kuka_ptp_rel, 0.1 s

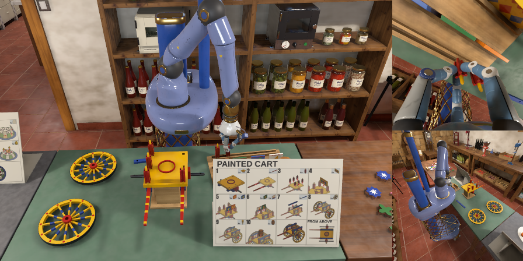R joints -50 34 1 136 -3 11 138, 256 243 73, 0 0 -100, 10 -100 0, 10, tips 0 -9 144, 15 7 145, -12 5 145. Torso joints 595. Base. Camera 1284 90 937, -80 1 -60, 3 100 -2

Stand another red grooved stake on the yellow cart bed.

PTP_REL {A1 0.00, A2 -0.08, A3 0.01, A4 0.01, A5 0.01, A6 0.05, A7 -0.01}
GRIP(0.0)
